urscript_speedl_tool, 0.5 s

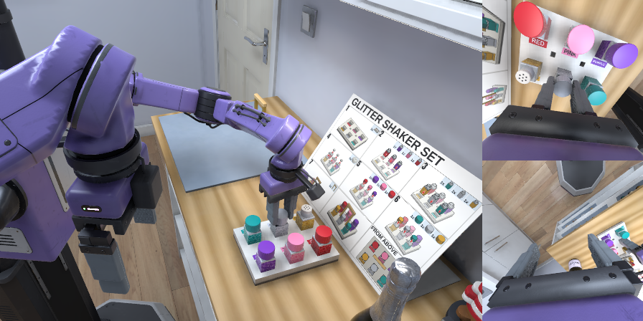R -131 331 279, 0 100 0, 9 0 100, 94. L 94 574 577, 0 100 0, -90 0 -45, 34. Base. Camera 654, 0 59 81, 100 -1 0

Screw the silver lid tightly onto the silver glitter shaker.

speedl(in_tool([0.000, 0.000, 0.000, 0.00, 0.00, 0.00]), a=5) # right
rq_move(0) # right
speedl(in_tool([-0.001, 0.001, 0.001, 0.00, 0.00, 1.36]), a=5) # left
rq_move(191) # left
set_base([0.000, 0.000, 0.000])
